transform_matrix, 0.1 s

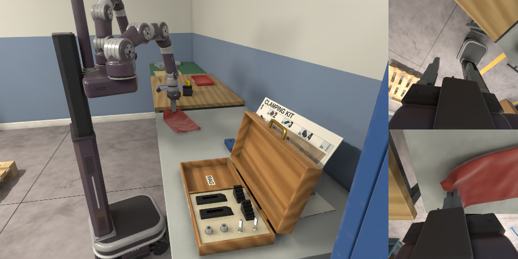R 398 63 50, -1 -1 -100, -7 -100 1, 3. L 242 418 255, 1 0 -100, 17 -99 0, 65. Base. Camera -162 -1335 572, 41 82 -40, 89 -46 -1
right matrix: 0.998 -0.066 -0.014 0.398 -0.066 -0.998 -0.010 0.063 -0.013 0.011 -1.000 0.050; gripper: 0.003
left matrix: 0.985 0.171 0.006 0.242 0.171 -0.985 0.005 0.418 0.007 -0.004 -1.000 0.255; gripper: 0.065
base: 0.000 0.000 0.000

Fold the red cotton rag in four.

right matrix: 0.997 -0.075 -0.009 0.396 -0.075 -0.997 0.000 0.037 -0.009 0.001 -1.000 0.071; gripper: 0.000
left matrix: 0.985 0.171 0.006 0.242 0.171 -0.985 0.005 0.418 0.006 -0.004 -1.000 0.255
